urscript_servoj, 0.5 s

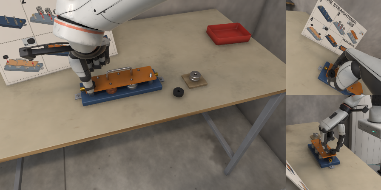R joints -37 27 97 -55 41 64, 642 341 73, -1 0 -100, 100 -10 -1, 17, tips 21 40 176, 21 91 178, 10 64 89, -14 61 80, -31 59 73. Torso joints 465. Camera 139 359 507, 65 -25 -72, -36 -93 0
servoj([-0.6384, 0.4703, 1.6950, -0.9535, 0.7161, 1.1114])
rq_move(224)
set_thumb([0.021, 0.040, 0.176])
set_index([0.021, 0.091, 0.178])
set_middle([0.010, 0.064, 0.089])
set_ring([-0.014, 0.061, 0.080])
set_little([-0.031, 0.059, 0.073])
set_torso([0.465])

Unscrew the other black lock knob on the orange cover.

servoj([-0.6381, 0.4703, 1.6947, -0.9531, 0.7159, 1.1100])
rq_move(210)
set_thumb([0.022, 0.035, 0.176])
set_index([0.022, 0.097, 0.178])
set_middle([0.010, 0.062, 0.095])
set_ring([-0.014, 0.058, 0.084])
set_little([-0.031, 0.058, 0.075])
